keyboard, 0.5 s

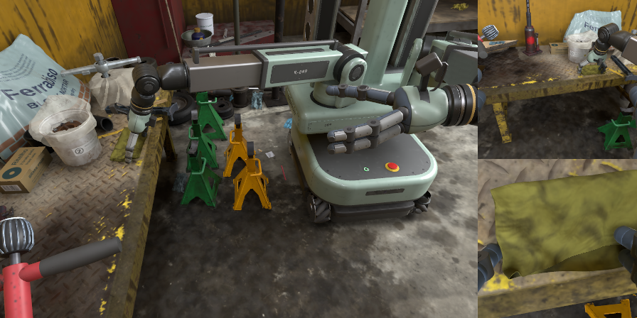R -346 555 676, -40 91 5, 5 -3 100, 103, tips 0 -59 146, 12 58 147, -12 64 147. L 147 265 388, -96 18 20, 20 0 98, 126, tips 0 75 145, 12 -74 147, -12 -74 147. Camera 1024, -3 68 73, 100 4 0

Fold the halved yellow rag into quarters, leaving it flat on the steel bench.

R> r5 i4 l1
